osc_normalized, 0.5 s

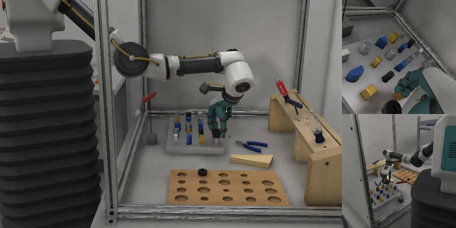R 495 -329 852, 0 0 -100, 8 100 0, 60, tips 15 10 125, 24 84 125, 7 84 125, -10 40 66, -21 39 59. Base. Camera -103 -1399 1315, 36 88 -32, 93 -38 -1

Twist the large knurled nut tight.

[-0.028, -0.005, -0.008, 0.003, 0.001, 0.015, -0.03, -0.002, 0.033, 0.000, 0.002, -0.035, 0.001, 0.000, -0.031, 0.000, 0.000, 0.000, 0.000, 0.000, 0.000, 0.000, 0.000, 0.000, 0.000]
